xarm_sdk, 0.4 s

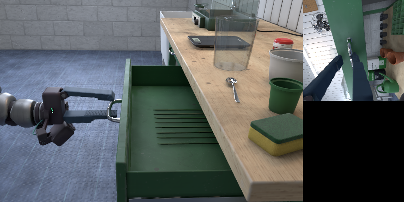R 598 -76 46, 71 -70 1, 0 -1 -100, 40. Camera 144 -621 412, 68 60 -42, 67 -74 2
arm.set_servo_cartesian([597.5, -76.4, 45.9, -89.7, -0.1, -134.4])
arm.set_gripper_position(293)

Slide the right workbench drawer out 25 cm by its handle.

arm.set_servo_cartesian([596.4, -74.0, 40.5, -90.1, -0.2, -134.4])
arm.set_gripper_position(610)
